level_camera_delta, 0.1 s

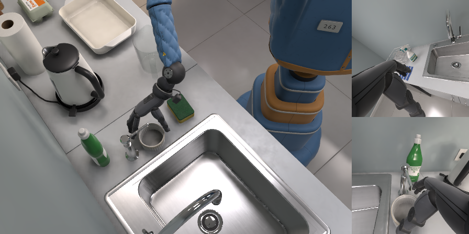R -128 977 447, 7 88 -48, -99 0 -14, 96, tips 17 -10 123, 29 105 124, 6 103 125, -18 102 121. L 439 650 394, 0 100 0, 11 0 99, 96, tips 17 13 122, 29 -106 123, 6 -107 125, -18 -107 121. Camera 1910, -4 89 45, 100 4 0

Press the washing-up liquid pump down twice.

R498462513512500502500t500497500i500503499m500504500r499505500 L500500499500500500500
